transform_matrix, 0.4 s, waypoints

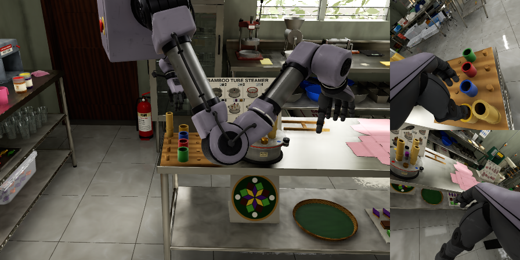R 481 -310 413, 0 0 -100, 82 57 0, 96, tips 15 -12 123, 26 105 124, 5 106 125, -16 106 122, -40 102 103. L 258 513 186, 0 -1 -100, -17 99 -1, 50, tips 15 -15 124, 23 -79 125, 5 -80 125, -11 -40 66, -27 -38 60. Base. Camera -158 -1032 806, 29 86 -43, 95 -32 0
right matrix: -0.571 0.821 -0.001 0.481 0.821 0.571 0.003 -0.310 0.003 0.001 -1.000 0.413; gripper: 0.096; thumb: 0.015 -0.012 0.123; index: 0.026 0.105 0.124; middle: 0.005 0.106 0.125; ring: -0.016 0.106 0.122; little: -0.040 0.102 0.103
left matrix: -0.986 -0.167 -0.001 0.258 -0.167 0.986 -0.006 0.513 0.002 -0.006 -1.000 0.186; gripper: 0.050; thumb: 0.015 -0.015 0.124; index: 0.023 -0.079 0.125; middle: 0.005 -0.080 0.125; ring: -0.011 -0.040 0.066; little: -0.027 -0.038 0.060
base: 0.000 0.000 0.000

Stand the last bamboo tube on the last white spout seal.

right matrix: -0.571 0.821 -0.001 0.481 0.821 0.571 0.002 -0.310 0.002 0.000 -1.000 0.413
left matrix: -0.986 -0.166 -0.004 0.229 -0.166 0.986 -0.005 0.542 0.004 -0.004 -1.000 0.177; gripper: 0.049; index: 0.024 -0.080 0.125
